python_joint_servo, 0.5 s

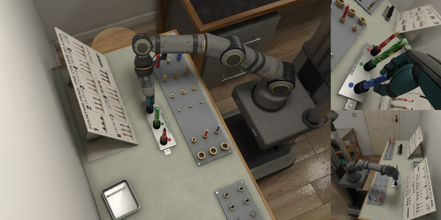R joints 30 50 20 37 22 95 -90, 562 -95 964, 0 0 -100, 26 97 0, 21, tips 13 22 105, 17 56 106, 4 56 105. Torso joints 432. Base. Camera 776 476 2148, -19 -39 -90, -92 38 3
arm.servo_j([0.518, 0.873, 0.351, 0.654, 0.377, 1.658, -1.565])
arm.gripper.move(0.021)
arm.move_thumb(0.013, 0.022, 0.105)
arm.move_index(0.017, 0.056, 0.106)
arm.move_middle(0.004, 0.056, 0.105)
torso.move(0.432)
base.move(0.000, 0.000, 0.000)

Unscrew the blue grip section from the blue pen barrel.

arm.servo_j([0.517, 0.368, 0.220, 1.424, 0.439, 0.908, -0.942])
arm.move_thumb(0.012, 0.022, 0.105)
